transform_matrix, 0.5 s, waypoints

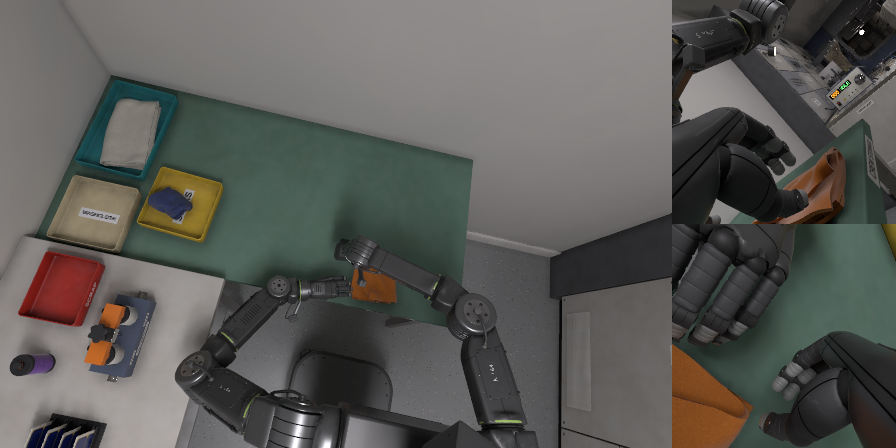R 502 137 87, 21 -47 -86, 6 88 -47, 21, tips 13 22 105, 17 56 105, 4 56 105, -11 56 102, -23 58 92. L 394 138 63, 21 -70 -68, -19 66 -73, 22, tips 12 -22 105, 18 -57 106, 3 -57 105, -11 -57 103, -23 -59 92. Base. Camera 217 255 1213, 32 -4 -95, 21 -97 11
right matrix: -0.976 0.060 0.210 0.502 -0.046 0.883 -0.468 0.137 -0.214 -0.466 -0.858 0.087; gripper: 0.021; thumb: 0.013 0.022 0.105; index: 0.017 0.056 0.105; middle: 0.004 0.056 0.105; ring: -0.011 0.056 0.102; little: -0.023 0.058 0.092
left matrix: -0.959 -0.189 0.209 0.394 -0.282 0.655 -0.701 0.138 -0.005 -0.732 -0.682 0.063; gripper: 0.022; thumb: 0.012 -0.022 0.105; index: 0.018 -0.057 0.106; middle: 0.003 -0.057 0.105; ring: -0.011 -0.057 0.103; little: -0.023 -0.059 0.092
base: 0.000 0.000 0.000

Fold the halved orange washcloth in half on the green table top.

right matrix: -0.984 0.151 0.093 0.513 0.133 0.975 -0.177 0.055 -0.117 -0.162 -0.980 0.172
left matrix: -0.692 -0.606 0.393 0.376 -0.722 0.588 -0.364 0.113 -0.011 -0.536 -0.844 0.086; gripper: 0.030; thumb: 0.012 -0.018 0.105; index: 0.018 -0.061 0.106; middle: 0.003 -0.061 0.105; ring: -0.011 -0.061 0.103; little: -0.023 -0.063 0.092
